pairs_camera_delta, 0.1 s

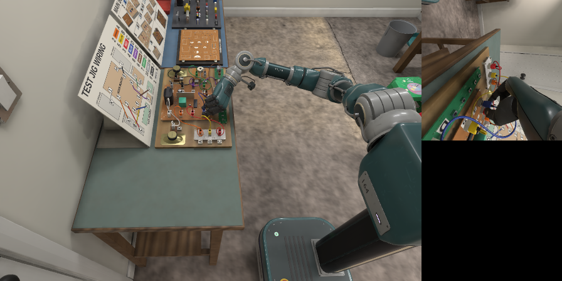R -22 -114 950, -79 39 47, 5 81 -59, 4, tips 15 33 124, 16 58 125, 6 45 63, -10 42 56, -22 42 51. Base. Camera 1550, 1 -57 -82

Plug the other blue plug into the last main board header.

position x=+1 y=+1 z=+1 grip=-4 thumb thumb_x=+1 thumb_y=+14 thumb_z=-4 index index_x=+2 index_y=-13 index_z=-5 middle middle_x=+0 middle_y=+0 middle_z=+0 ring ring_x=+0 ring_y=+0 ring_z=+0 little little_x=+0 little_y=+0 little_z=+0 | base forward=+0 left=+0 turn_left=+0.0
